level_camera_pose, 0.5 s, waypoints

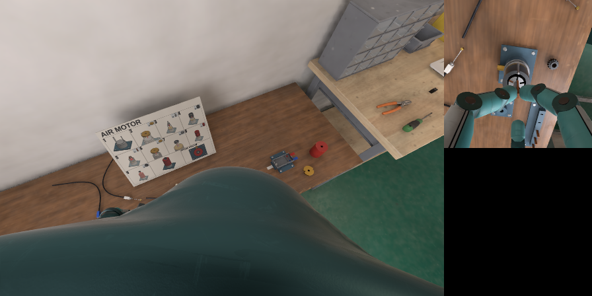R -323 710 38, 0 100 0, 5 0 -100, 29, tips 0 -10 153, 9 5 153, -40 23 152. Base. Camera 868, 0 90 44, 100 0 0
R419677260500600500505500400029t500500500i500500500m500500500 B500500500

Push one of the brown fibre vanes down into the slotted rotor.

R417686258500600500490500400028i499500500
